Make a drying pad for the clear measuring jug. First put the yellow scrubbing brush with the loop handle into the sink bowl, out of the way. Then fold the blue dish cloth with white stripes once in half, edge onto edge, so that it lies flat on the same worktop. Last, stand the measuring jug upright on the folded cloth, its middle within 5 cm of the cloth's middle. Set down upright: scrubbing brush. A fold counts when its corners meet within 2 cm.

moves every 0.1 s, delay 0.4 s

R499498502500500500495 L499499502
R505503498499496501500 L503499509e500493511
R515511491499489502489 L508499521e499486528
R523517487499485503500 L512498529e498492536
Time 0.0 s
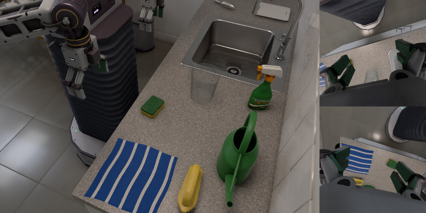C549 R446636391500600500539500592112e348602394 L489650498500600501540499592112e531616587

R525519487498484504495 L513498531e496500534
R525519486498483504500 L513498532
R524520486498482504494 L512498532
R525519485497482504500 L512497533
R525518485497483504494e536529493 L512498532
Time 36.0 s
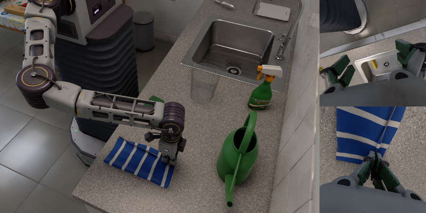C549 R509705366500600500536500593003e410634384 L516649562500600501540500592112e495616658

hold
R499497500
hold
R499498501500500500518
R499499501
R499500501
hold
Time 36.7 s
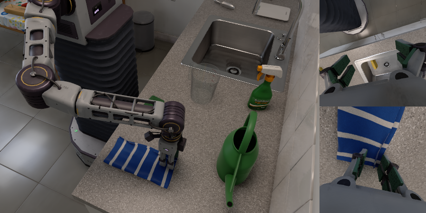C549 R508704366500600500536500593042e409633384 L516649562500600501540500592112e495616658

hold
hold
R502501508
R505503515
R507502521
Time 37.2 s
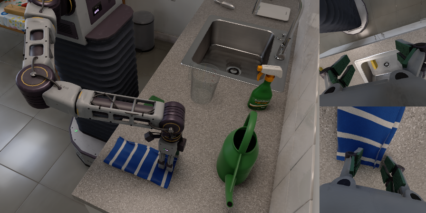C549 R508704366500600500536500593060e410633384 L516649562500600501540500592112e495616658

R508499522
R508498521
R507499518
R503503511
R500506504
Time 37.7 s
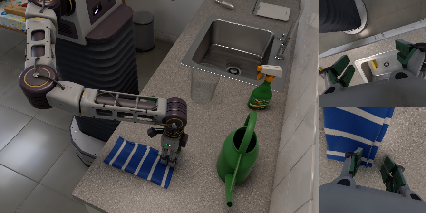C549 R511706373500600500536500593060e411634384 L516649562500600501540500592112e495616658

R499504500
hold
hold
R499500500
R499493500
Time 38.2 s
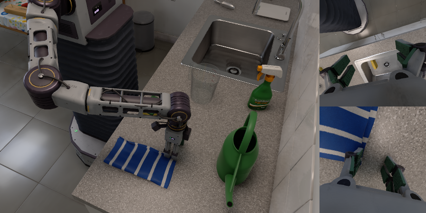C549 R513707379500600500536500593060e413636385 L516649562500600501540500592112e495616658

R498484500
R498476500
R499475501e501490499
R499483501
hold
hold
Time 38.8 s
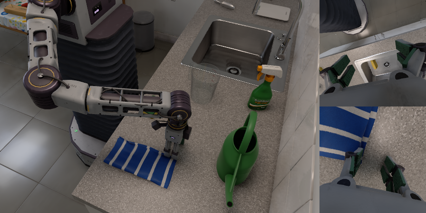C549 R513704379500600500536500593060e413635385 L516649562500600501540500592112e495616658

hold
R502486508500503499503
R504473516500507499495
R506464523501510499500
R509462528501511499490
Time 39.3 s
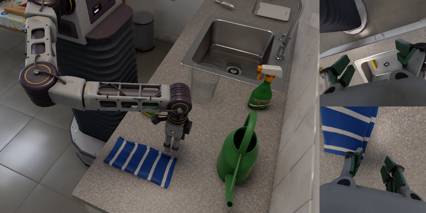C549 R513698379500600500536500593060e413632384 L516649562500600501540500592112e495616658

R511463533501512499500
R511466537501512500497
R512469540502512499500e520493505
R512473541502512499497e521493506
R513475542501512499500e522494507
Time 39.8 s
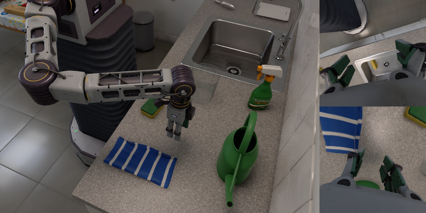C549 R516684387502600501549498587053e414629384 L516649562500600501540500592112e495616658

R513477544501512499500e526494509
R513478545502512499500
R513478543502512499500
R512481542501512499500
R512485539501510499500
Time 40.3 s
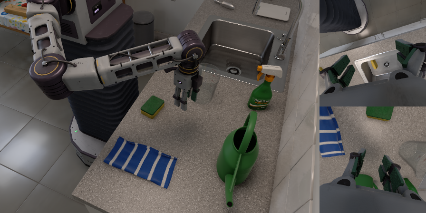C549 R523669409504600502567496574047e423626387 L516649562500600501540500592112e495616658

R511492536501506499500
R509501531e520500512
R506511521e513501508
R502517511e507507505
R499512504e502508502
